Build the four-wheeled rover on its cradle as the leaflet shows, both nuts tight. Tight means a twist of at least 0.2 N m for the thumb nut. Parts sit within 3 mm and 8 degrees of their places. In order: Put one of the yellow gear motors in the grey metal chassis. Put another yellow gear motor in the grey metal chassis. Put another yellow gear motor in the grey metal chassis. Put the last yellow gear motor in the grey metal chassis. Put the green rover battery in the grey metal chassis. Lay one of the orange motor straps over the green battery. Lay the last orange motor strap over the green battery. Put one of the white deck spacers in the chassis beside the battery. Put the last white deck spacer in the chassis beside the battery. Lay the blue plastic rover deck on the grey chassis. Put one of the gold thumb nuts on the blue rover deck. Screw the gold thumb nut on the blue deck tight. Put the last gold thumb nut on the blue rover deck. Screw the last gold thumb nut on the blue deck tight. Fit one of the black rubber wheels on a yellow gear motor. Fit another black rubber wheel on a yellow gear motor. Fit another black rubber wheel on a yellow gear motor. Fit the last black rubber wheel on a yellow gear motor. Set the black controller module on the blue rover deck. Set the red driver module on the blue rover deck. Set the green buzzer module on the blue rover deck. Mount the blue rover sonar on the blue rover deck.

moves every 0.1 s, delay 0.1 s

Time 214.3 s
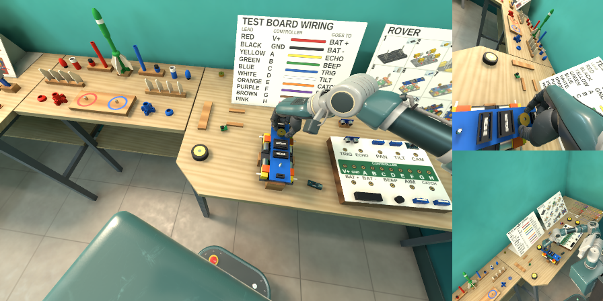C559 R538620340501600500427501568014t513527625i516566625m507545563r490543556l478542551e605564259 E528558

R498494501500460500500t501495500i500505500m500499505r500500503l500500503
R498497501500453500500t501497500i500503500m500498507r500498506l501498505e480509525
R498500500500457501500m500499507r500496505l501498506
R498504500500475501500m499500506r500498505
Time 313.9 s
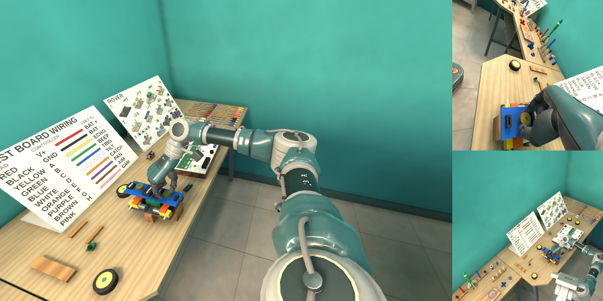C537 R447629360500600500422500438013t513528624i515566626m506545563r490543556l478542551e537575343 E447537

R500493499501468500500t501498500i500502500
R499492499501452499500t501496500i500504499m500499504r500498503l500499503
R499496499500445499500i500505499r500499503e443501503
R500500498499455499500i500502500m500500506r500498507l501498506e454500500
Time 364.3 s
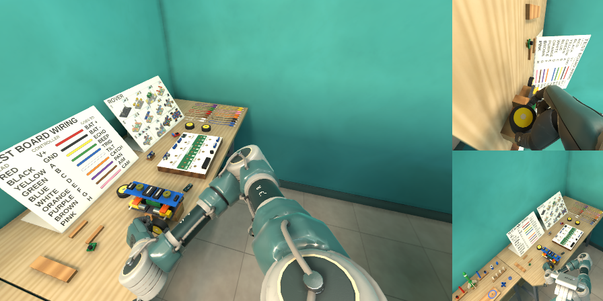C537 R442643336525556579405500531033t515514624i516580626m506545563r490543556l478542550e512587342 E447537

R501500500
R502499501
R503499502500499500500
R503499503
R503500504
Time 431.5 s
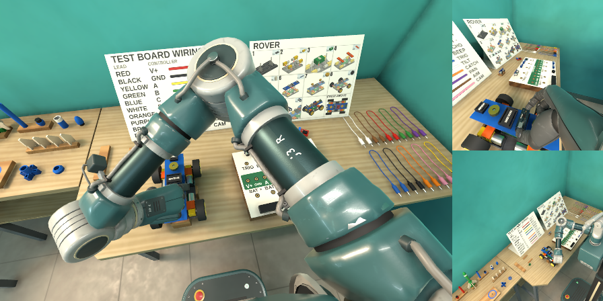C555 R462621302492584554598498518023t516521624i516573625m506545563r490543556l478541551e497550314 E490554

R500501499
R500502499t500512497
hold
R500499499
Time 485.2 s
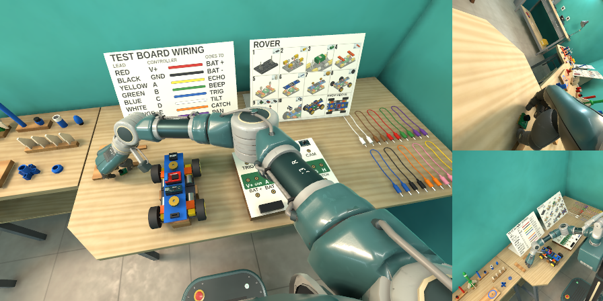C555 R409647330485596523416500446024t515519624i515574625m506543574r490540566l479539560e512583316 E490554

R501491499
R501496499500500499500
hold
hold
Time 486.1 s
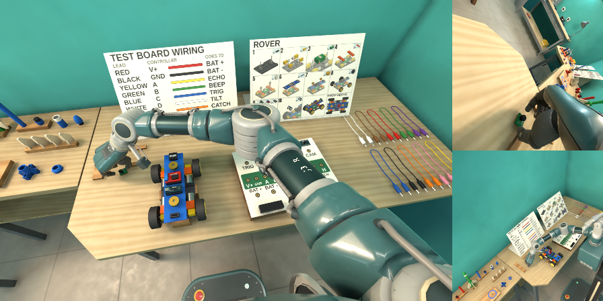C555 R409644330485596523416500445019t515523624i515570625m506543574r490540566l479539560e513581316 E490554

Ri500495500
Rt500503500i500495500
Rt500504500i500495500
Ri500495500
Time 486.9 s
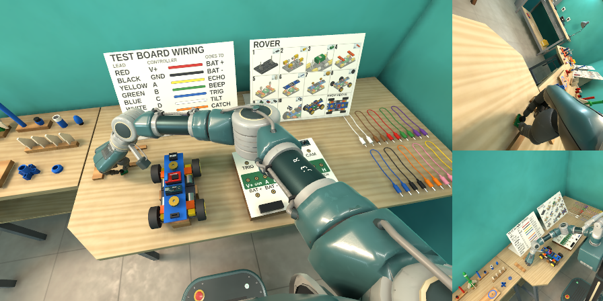C555 R409644330485596523416500445004t515532624i516558626m506543574r490540566l479539560e513581316 E490554

Rt500502500i500497500
Rt500504499i500495498m500500499r500500499l500500499
Rt501508497i501491496m500500497r500500497l500500497
Rt501512496i502489495
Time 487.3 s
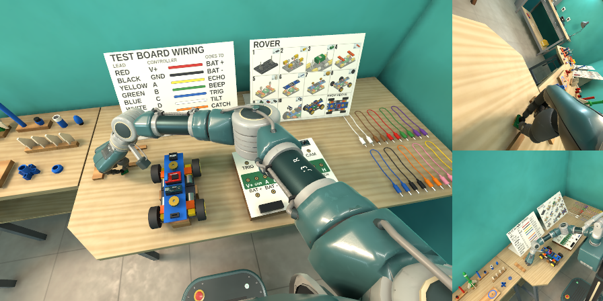C555 R409644330485596523416500445002t515533624i516556626m506543574r490540566l479539559e513581316 E490554

Rm500500497r500500497l501500497
Rt501512496i502489496m500500497r500500497
Rm500500497r500500497l501501498
Rt501512496m500500497r500500497l500500498
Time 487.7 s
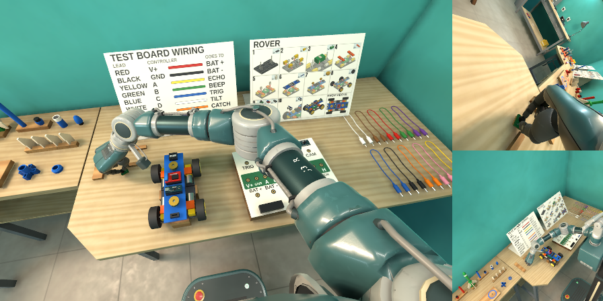C555 R409644330485596523416500445000t515534624i516555625m506544570r490540562l479539556e513581316 E490554

R500499499i502487496m500500497r500500497l500500498
R500493499m500500497l500500498
R502483499i502487495m500500497r500501498l500501498
R512467500501504500500m500500497l500501498
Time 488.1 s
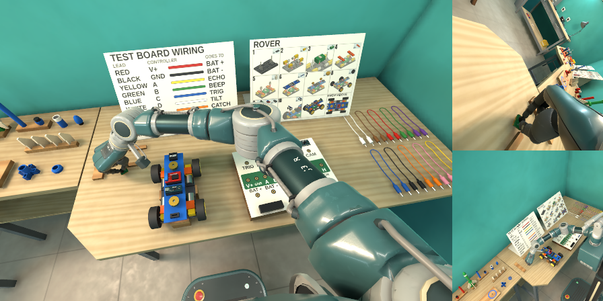C555 R409642330485596523416500445000t515534624i516555626m506544566r491540559l479540553e513580316 E490554

R524455499501509500500e531467516
R536452499500512500500t502513496m500501498r499501499l500501499e542462516
R543457499500513500500e547464512
R548462499500514500500
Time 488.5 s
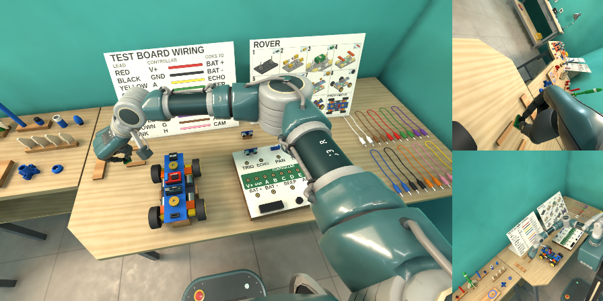C555 R420624330488596526410500457001t515534624i516555625m506544563r490541557l478541551e525568322 E490554

R550466499500514500500r500501499
R553471499500514500500
R553479499500513499500
R546496499500511499500
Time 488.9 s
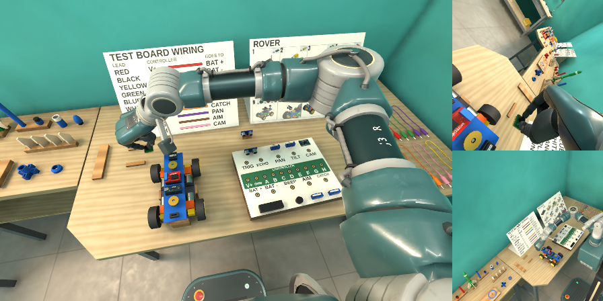C555 R442610330493596529403500477001t515534624i516555625m506545563r490542556l478542551e547556324 E490554

R534513500500508499500e531502493
R518518500500505499500
R505512500
R500506499500500499500
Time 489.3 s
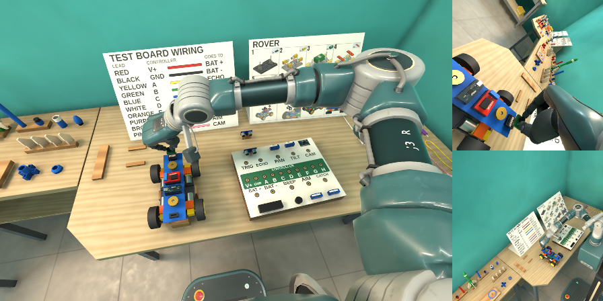C555 R455614331496596529401500487001t515534624i516555625m506545563r490542556l478542551e561556321 E490554

hold
hold
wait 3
R498500498
hold
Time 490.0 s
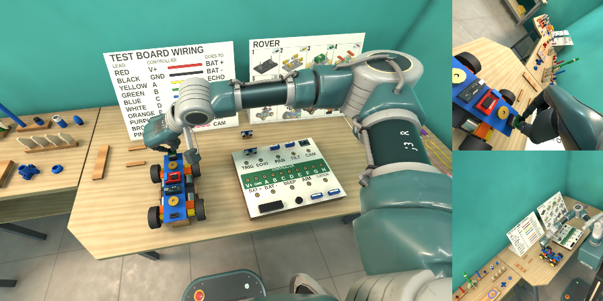C555 R455615331497596529401501487001t515534624i516555625m506545563r490542556l478542551e561556321 E490554

hold
R499499499
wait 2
R499501499
R498503499
R498504498501500500500
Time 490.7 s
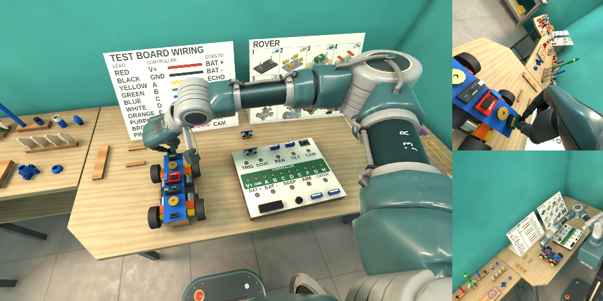C555 R455615331497596529401501487001t515534624i516555625m506545563r490542556l478542551e561556321 E490554

R498503498
R499502498
R499502499
hold
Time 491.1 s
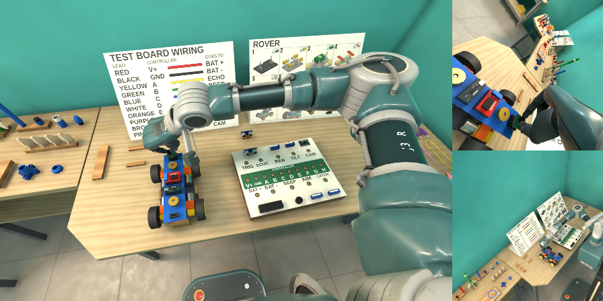C555 R454616330497595530401501487001t515534624i516555625m506545563r490542556l478542551e560557321 E490554

R499501499
R500501499
R500502499
hold
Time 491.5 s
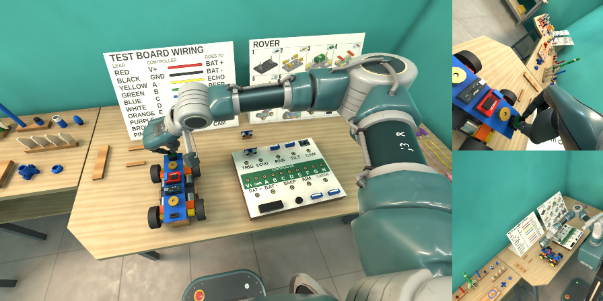C555 R454617331497595530401501487001t515534624i516555625m506545563r490542556l478542551e560558321 E490554

R499501498
R499502498
hold
R499499499
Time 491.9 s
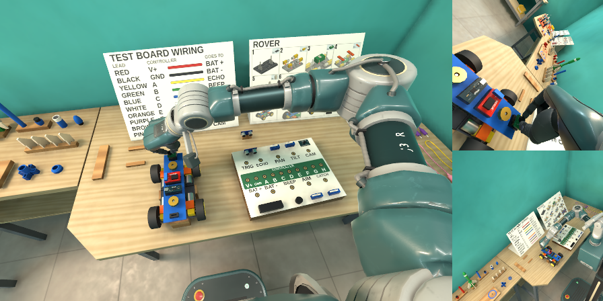C555 R454617330497595530401501487001t515534624i516555625m506545563r490542556l478542551e560558321 E490554

R499499499
hold
hold
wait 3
R499502499
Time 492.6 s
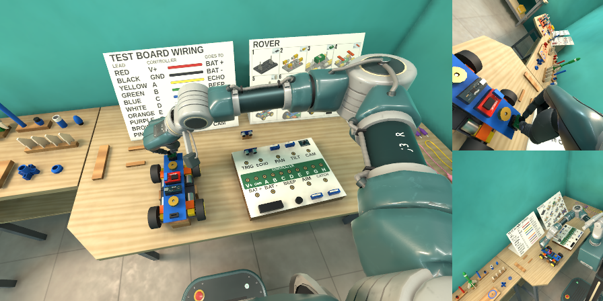C555 R454617330497595530401501487001t515534624i516555625m506545563r490542556l478542551e560558321 E490554

R499505499
R500506499
R500506499
hold
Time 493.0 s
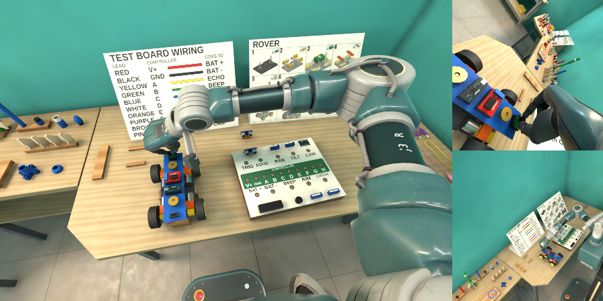C555 R454618331496595530401500487001t514534624i516554625m506545563r490542556l478542551e560559321 E490554

hold
R499506500
Rt504512497i502489496r500501499
hold
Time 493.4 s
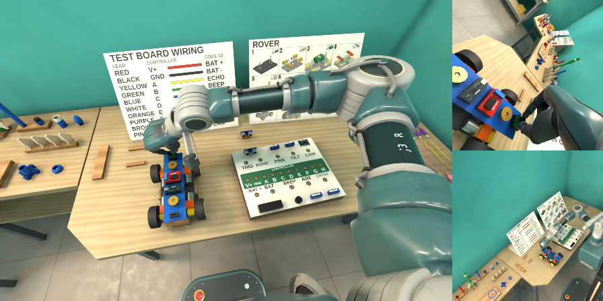C555 R454618331496595530401500487001t514533624i516554625m506545563r490542556l478542551e560559321 E490554

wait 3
R500505499
hold
hold
R499506499
R499508499
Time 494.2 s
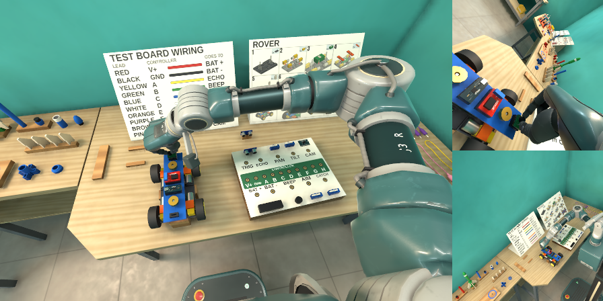C555 R454618331496595530401501487001t515533624i516554625m506545563r490543556l478542551e560559321 E490554

R500509500
R500509500
R499510500
hold
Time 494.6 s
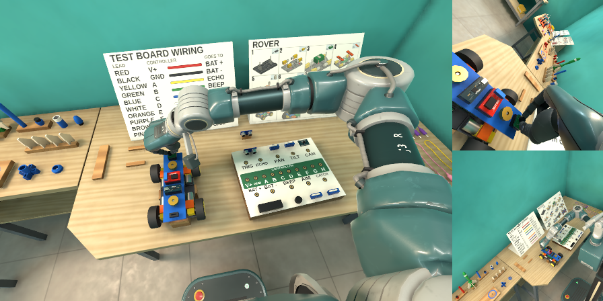C555 R454618331496595530401500487001t515533624i516554625m506545563r490543556l478542551e560559322 E490554

hold
R500508499
hold
R500509499
R500510499t505513496i502490496
Rt502513496i502488495
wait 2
R499500500500500500500
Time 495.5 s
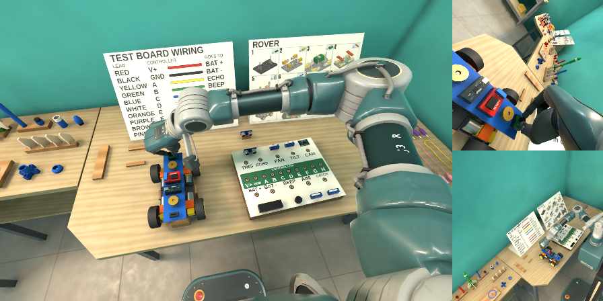C555 R454619331497595531401501487001t514533624i516554625m506545563r490543556l478542551e559560322 E490554

hold
hold
hold
R499499498
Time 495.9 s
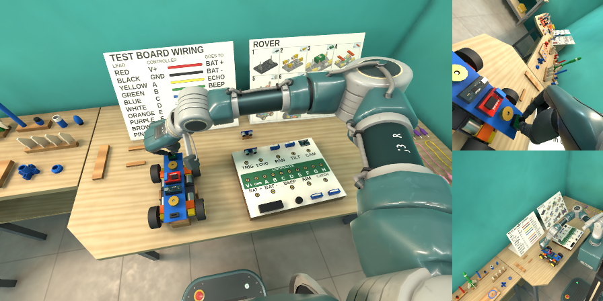C555 R454619331497595530401501487001t515533624i516554625m506545563r490543556l478542551e560559321 E490554

hold
R499500499
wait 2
R500503499t501507498i501494498
R500508499t500499500i500499500
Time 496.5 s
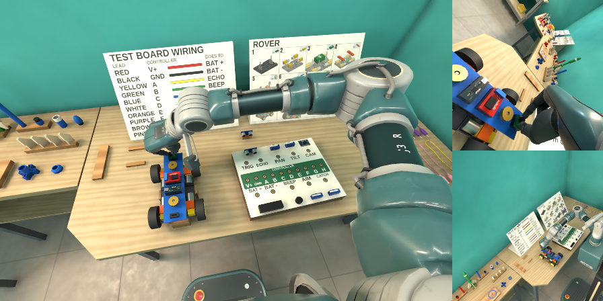C555 R454619331497595530401501487001t514533624i516554625m506545563r490543556l478542551e560559321 E490554

R500510499i500501500
Rt501498500i500501499
R500509500499500499500t502497501i500502500
Rt502496501i500503500
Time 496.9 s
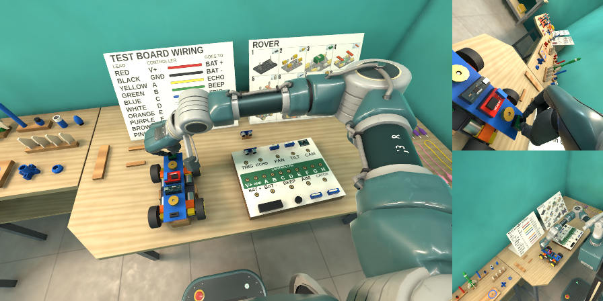C555 R454620331496595531401500487003t513532623i516556625m506545563r490543556l478542551e560560322 E490554

Rt503489501i499512500m500498503r500499504l500500502
Rt504481501i499517500m500497505l500499503
Rt504472501i499519500m500499507r500498507l501497504
Rt505467501i499515501m500500506l501498505
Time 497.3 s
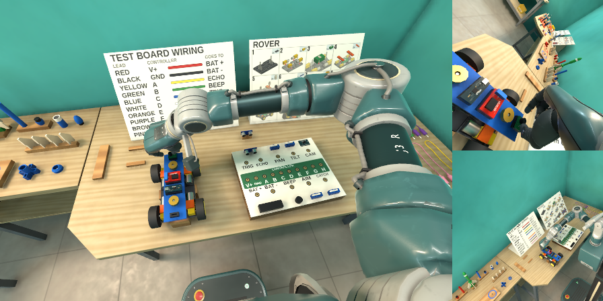C555 R453620331497595531401501486014t512528622i515570625m506542567r490542559l478541554e560560322 E490554

Rt506470500i500509500m500501506r500501503l500500503
Rt500499500r500500502l500500503
R499499498t498511501r500500502
Rt498512501r500499502
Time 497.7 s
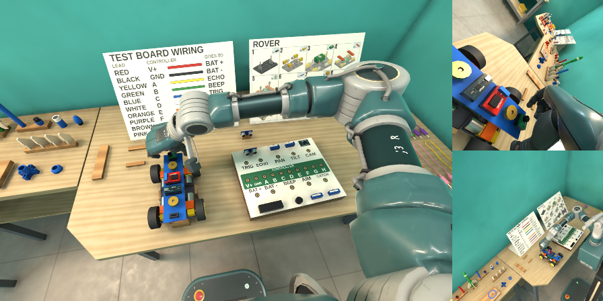C555 R454622330497595530401501487046t517502624i515582625m506543574r490541564l479539558e560561321 E490554

R499496499l500500501
R499490499
R508485505499500500500
R523481515497500500500
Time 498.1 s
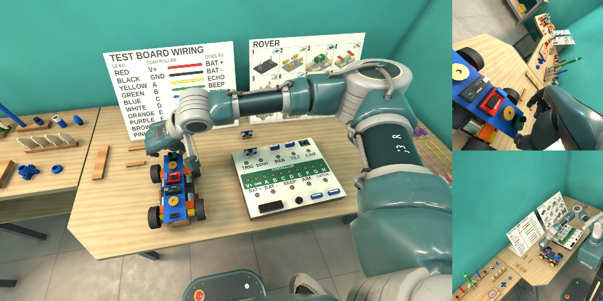C555 R454619331497595530401501486037t515511624i515582625m506543574r490540566l478539559e560560321 E490554

R538485525495500500500
R548497531493500499500
R551506533492499499500
R551511534492499499500
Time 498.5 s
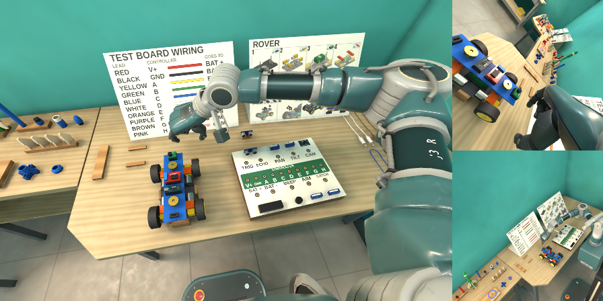C555 R472615342497597522401500486037t515511624i515582625m506543574r490540566l478539559e573557316 E490554

R551513534492499499500e520510488
R551515533492499498500
R550516533493499498500
R549519532493499499500
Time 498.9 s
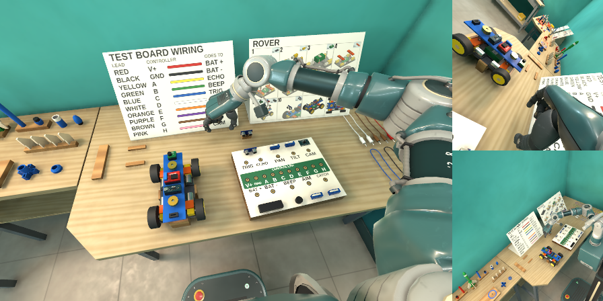C555 R494621357498599510401500485037t515511624i515582625m506543574r490540566l478539559e582562311 E490554

R547523531493499499500e497512500
R543527528494499498500
R530525520496499499500
R514519508498500499500
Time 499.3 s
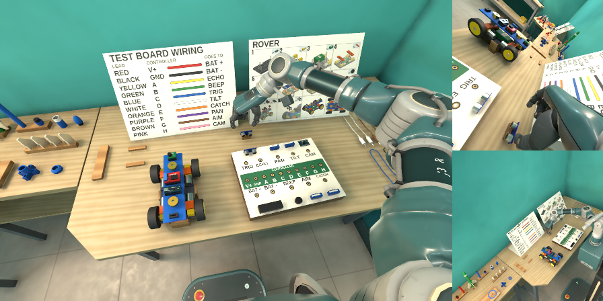C555 R513632369500600500401500484037t515511624i515582625m506543574r490540566l478539559e582568310 E490554

R502510500
hold
hold
hold
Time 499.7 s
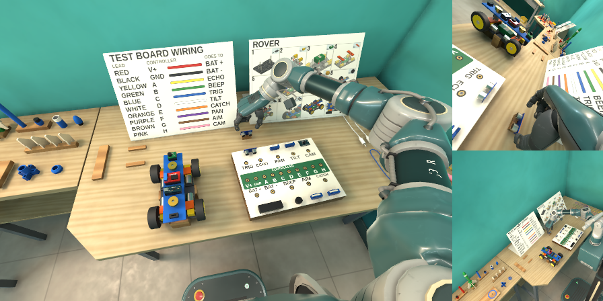C555 R515636370500600499401500484037t515511624i515582625m506543574r490540566l478539559e580571310 E490554

R500506500
R500513500501499500500
R500520500
R499521500
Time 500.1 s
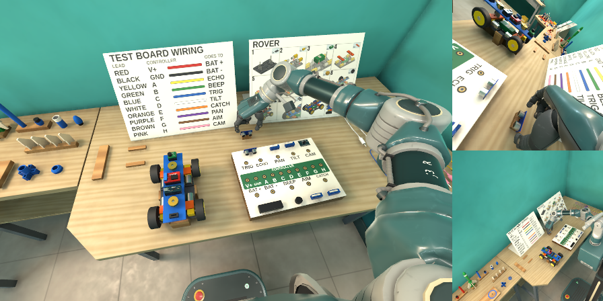C555 R516639371500600500401500483037t515511624i515582625m506543574r490540566l478539559e580572310 E490554

R499517500
R499510499
R500505499
hold
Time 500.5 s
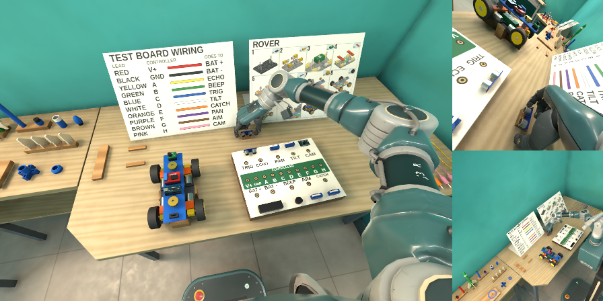C555 R516646371500600500401500483037t515511624i515582625m506543574r490540566l478539559e578576311 E490554

R499499499
hold
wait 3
R499501498
R499502498501500500500
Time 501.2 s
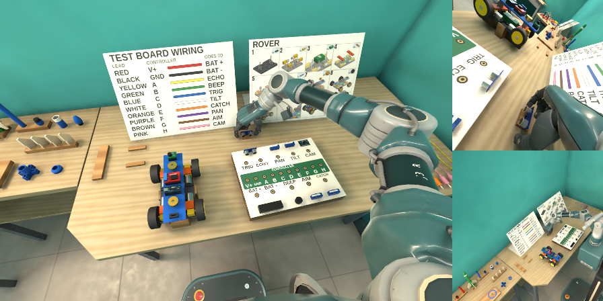C555 R516646371500600500401500483037t515511624i515582625m506543574r490540566l478539559e577576311 E490554

R500503498
R500502499e499499501
R500503498
R499499499
